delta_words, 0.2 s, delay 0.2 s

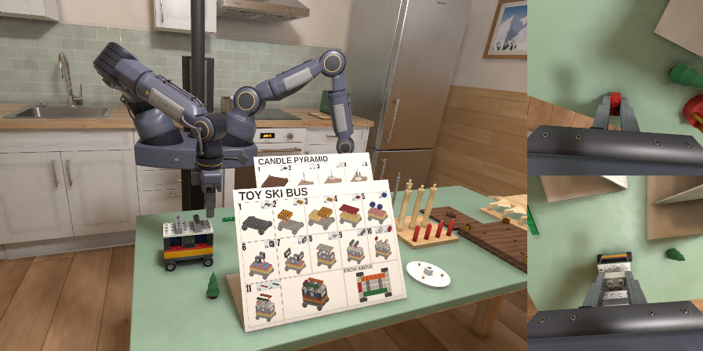R -122 384 762, 0 100 0, 28 0 -96, 30. L 339 512 1196, 0 100 0, -79 0 -62, 14. Base. Camera 1298, 2 34 94, 100 -6 0

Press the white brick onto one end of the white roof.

R right 0 close 30 L right 1 up 19 near 1 close 14
